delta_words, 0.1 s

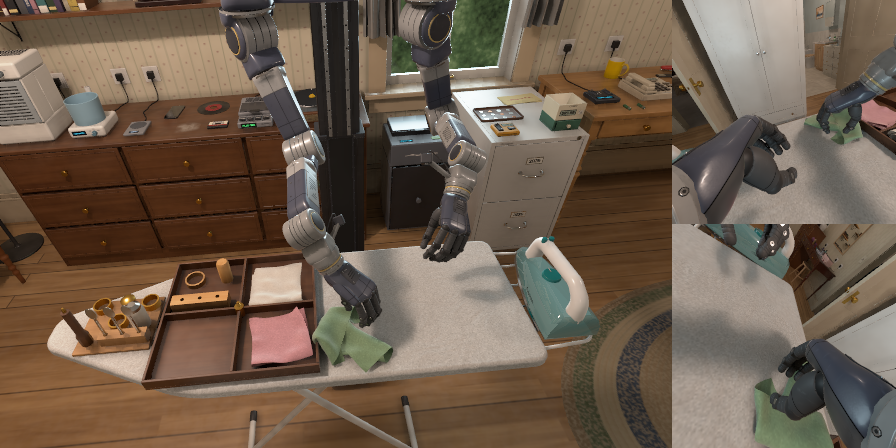R 17 731 575, -1 100 -4, 90 -1 -44, 33, tips 15 23 124, 21 70 125, 4 71 125, -13 71 122, -28 73 109. L 181 648 679, -49 85 -19, -8 18 98, 28, tips 15 -25 124, 21 -69 126, 4 -68 125, -13 -69 122, -27 -71 109. Base. Camera 1649, -3 64 77, 100 5 0

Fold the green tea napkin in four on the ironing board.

R left 2 up 7 away 1 tipnear 1 cw 6 open 1t500499500i500500500m500500500l500502500 L right 0 open 1t500500500i500500500m500500500r500500500l500500500
